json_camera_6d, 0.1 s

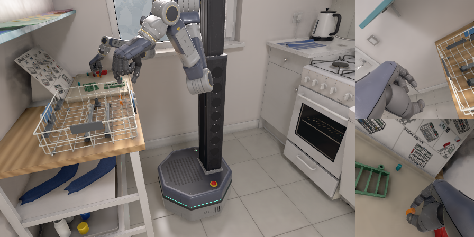R -561 -312 1529, 6 86 50, -100 9 -3, 1, tips 15 35 124, 16 59 125, 7 44 67, -10 41 59, -22 40 54. L -164 -125 699, -11 88 46, 87 -14 48, 17, tips 15 -24 124, 15 -69 125, 6 -43 75, -10 -41 66, -21 -40 59. Base. Camera 1328, -6 -86 -50
{"right": {"position": [-0.561, -0.312, 1.529], "rotation": [0.071, 0.495, -0.866, -0.996, 0.087, -0.032], "gripper": 0.001, "thumb": [0.015, 0.035, 0.124], "index": [0.016, 0.059, 0.125], "middle": [0.007, 0.044, 0.067], "ring": [-0.010, 0.041, 0.059], "little": [-0.022, 0.040, 0.054]}, "left": {"position": [-0.164, -0.125, 0.699], "rotation": [-0.488, -0.451, 0.747, 0.866, -0.141, 0.480], "gripper": 0.017, "thumb": [0.015, -0.024, 0.124], "index": [0.015, -0.069, 0.125], "middle": [0.006, -0.043, 0.075], "ring": [-0.010, -0.041, 0.066], "little": [-0.021, -0.040, 0.059]}, "base": [0.000, 0.000, 0.000]}

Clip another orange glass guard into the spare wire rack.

{"right": {"position": [-0.561, -0.327, 1.520], "rotation": [0.071, 0.494, -0.866, -0.996, 0.090, -0.031], "gripper": 0.000, "thumb": [0.016, 0.040, 0.123], "index": [0.017, 0.054, 0.124], "middle": [0.006, 0.044, 0.066], "ring": [-0.010, 0.041, 0.059], "little": [-0.021, 0.040, 0.054]}, "left": {"position": [-0.164, -0.125, 0.699], "rotation": [-0.488, -0.451, 0.747, 0.866, -0.142, 0.480], "gripper": 0.017, "thumb": [0.015, -0.024, 0.124], "index": [0.015, -0.069, 0.125], "middle": [0.006, -0.044, 0.075], "ring": [-0.010, -0.041, 0.066], "little": [-0.021, -0.039, 0.059]}, "base": [0.000, 0.000, 0.000]}
